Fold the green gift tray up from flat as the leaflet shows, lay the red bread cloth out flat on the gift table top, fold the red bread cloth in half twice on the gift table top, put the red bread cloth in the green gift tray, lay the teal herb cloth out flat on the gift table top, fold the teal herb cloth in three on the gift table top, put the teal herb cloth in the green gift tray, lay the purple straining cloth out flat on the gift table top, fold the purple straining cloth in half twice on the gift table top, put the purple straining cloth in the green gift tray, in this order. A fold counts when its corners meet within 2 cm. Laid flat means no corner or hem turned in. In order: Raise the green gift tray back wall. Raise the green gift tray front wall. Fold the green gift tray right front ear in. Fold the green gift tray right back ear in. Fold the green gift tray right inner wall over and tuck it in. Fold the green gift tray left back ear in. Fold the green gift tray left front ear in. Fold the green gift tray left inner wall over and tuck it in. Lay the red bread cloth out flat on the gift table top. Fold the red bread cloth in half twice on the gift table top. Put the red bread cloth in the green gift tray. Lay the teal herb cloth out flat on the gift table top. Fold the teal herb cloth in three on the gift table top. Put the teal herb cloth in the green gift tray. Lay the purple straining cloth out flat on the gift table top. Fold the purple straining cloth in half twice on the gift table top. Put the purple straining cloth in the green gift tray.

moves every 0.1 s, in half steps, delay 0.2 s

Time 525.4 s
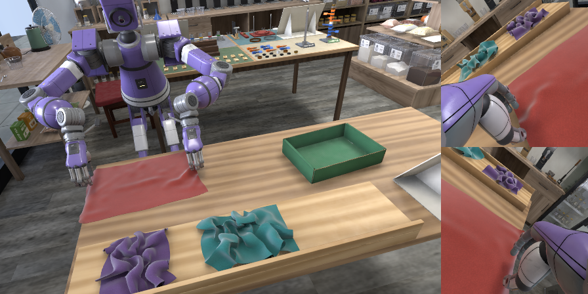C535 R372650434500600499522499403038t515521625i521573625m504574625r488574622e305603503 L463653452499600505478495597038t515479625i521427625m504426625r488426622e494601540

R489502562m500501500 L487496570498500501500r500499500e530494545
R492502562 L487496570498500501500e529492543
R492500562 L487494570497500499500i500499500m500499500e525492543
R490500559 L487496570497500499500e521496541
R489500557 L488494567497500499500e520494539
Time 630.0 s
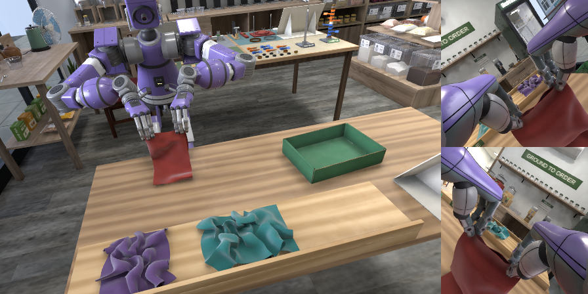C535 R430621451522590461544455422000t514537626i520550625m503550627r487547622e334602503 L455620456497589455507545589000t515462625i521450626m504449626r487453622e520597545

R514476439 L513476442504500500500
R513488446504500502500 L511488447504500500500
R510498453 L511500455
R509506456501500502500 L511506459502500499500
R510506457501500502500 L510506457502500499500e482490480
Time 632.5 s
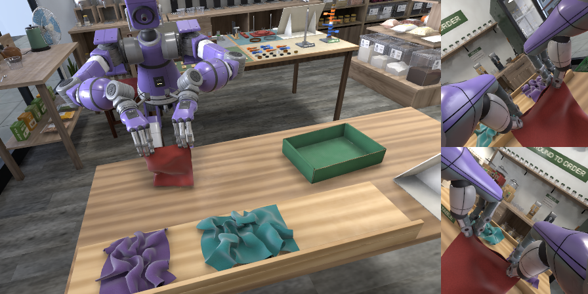C535 R437616421520592466546461420000t514537626i520550625m503550627r487547622e351593495 L461616428497592462507538592000t515462625i521449626m504449626r487453622e508589531

R506490478 L507490480
R502492487497500499500 L504494486
hold
hold
R500500500
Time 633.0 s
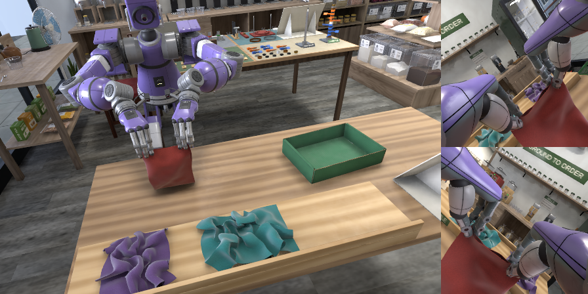C535 R438614416520591465546459421000t514537626i520550625m503550627r487547622e355592494 L462614423497592460507540591000t515462625i521449626m504449626r487453622e505588529

hold
hold
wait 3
R496510516 L498510517
R493520532 L495520535
R491524540 L491524544
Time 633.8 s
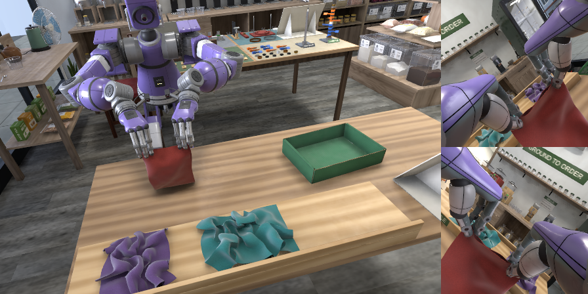C535 R438614416520591464545459421000t514537626i520550625m503550627r487547622e355592494 L462614423497591460507540591000t515462625i521449626m504449626r487453622e505588529

R490524543 L490524543
R487526546 L489528545498500501500
R488532551499500498500e464520514 L488532551e525520527
R487532554 L488532555497500499500e523520528
R486534556499500498500 L488534555497500499500e521524529
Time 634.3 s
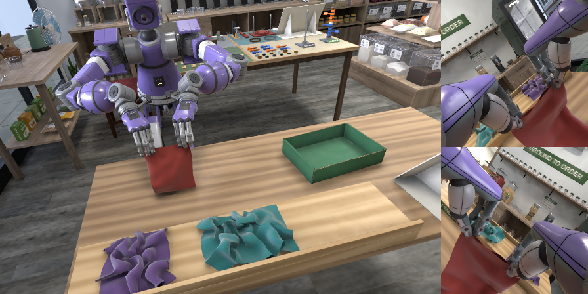C535 R435620427520591464545459421000t514537626i520550625m503550627r487547622e347598497 L460620434497591459507541591000t515462625i521449626m504449626r487453622e511594535

R488534555497500499500 L487532554498500501500e519524529
R487534554497500499500 L487534554498500501500e516526528
R487534549496500498500 L488536551496500500500e515530531
R487540546494500497500 L488540548493500500500e512534533
R490540543493500495500 L492540546491500500500e510534533
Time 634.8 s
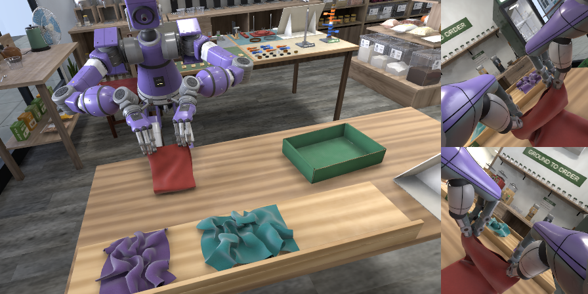C535 R432629441522590462544456422000t514537626i520550625m503550627r487547622e338604502 L457629449497590456507544590000t515462625i521449626m504449626r487453622e516600543

R490540543493500495500 L491538544491500500500e509534532
R491542544493500495500 L490540543491500500500e506534531
R490540543493500495500 L490538543491500500500
R491536540493500495500 L489536541491500500500
R491534537491500496500 L491536537491500500500
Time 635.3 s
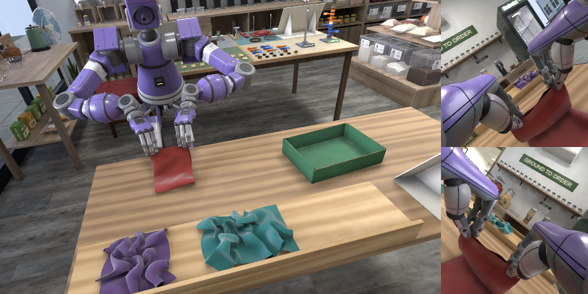C535 R430638452525586456543450425000t514537626i520550625m503550627r487547622e332614509 L454638460497586450506550586000t515462625i521449626m504449626r487453622e519610551

R490534535491500496500 L491536537491500500500
R492534534493500495500 L491532537491500500500
R493534536494500497500 L493532536491500500500
R493532536494500497500 L495534535491500500500
R493526532494500497500 L495528528491500500500e499516523
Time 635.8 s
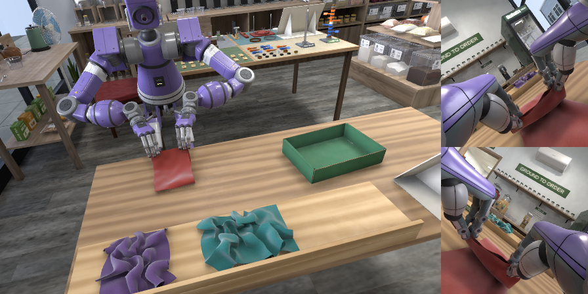C535 R427648463529581449540441429000t514537626i520549625m503550627r487547622e328622518 L451648471496581442506558581000t515462625i521450626m504449626r487453622e519618560

R495520524494500497500 L495520524494500501500e500510516
R496518521 L496518521496500500500
R495518519496500498500 L496518521496500500500
R494518522496500498500e492508514 L496518521496500500500
R495516519496500498500 L495516519496500500500
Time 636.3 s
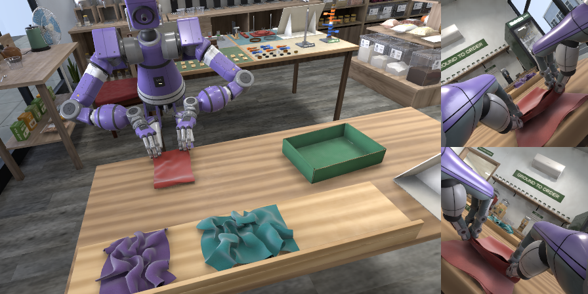C535 R426655471531577445538437433000t514537626i520549625m503550627r487547622e326628525 L450655478496577437505563577000t515462625i521450626m504449626r487453622e519623566

R498510513 L496510514
hold
hold
hold
R499502503 L499502503
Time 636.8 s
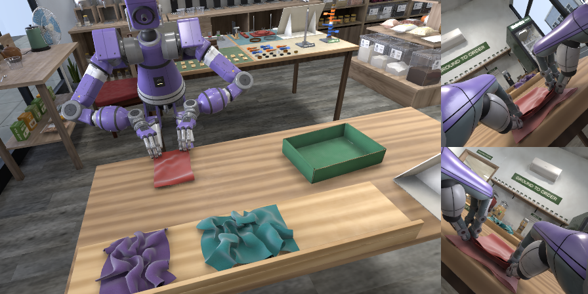C535 R425658475533575443537434434000t514536626i520549625m503550627r487547622e325630527 L449658482496575434505566575000t515462625i521450626m504449626r487453622e518626569

R498504508497500499500 L499504505498500501500
R496506509 L498506508
R496504509 L498504508497500499500
R499504505499500498500 L499502505
hold
hold
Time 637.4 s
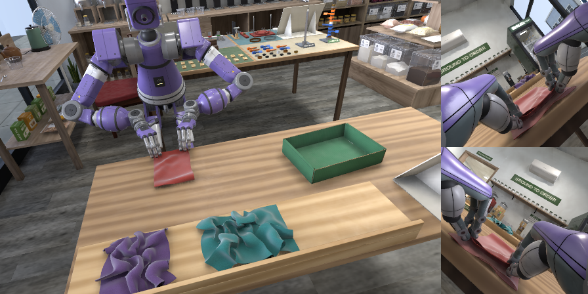C535 R424658477533574442537433435000t514537626i520549625m503550627r487547622e324630529 L449659484496574433505567574000t515462625i521450626m504449626r487453622e518627571

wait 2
R499500503t503522492i500491496m501494496r500501500 L499498503t502481493i499510496m501505497r500499500
R497496506t502515495i500495498m501497497r500502500 L501494506t501488496i499505498m500502498r500497500
R497494506t501502498i501508501m501506498r500507499 L502492508t500500499i499492501m500494499r500489501
R496492505t500504499i500502500m501502499r500505500 L501492511t500498499i499497499m500498499r500494500
R493494508t500498499i500507499m501507499r500509500 L502494512t500504499i499492499m500493500r500491500
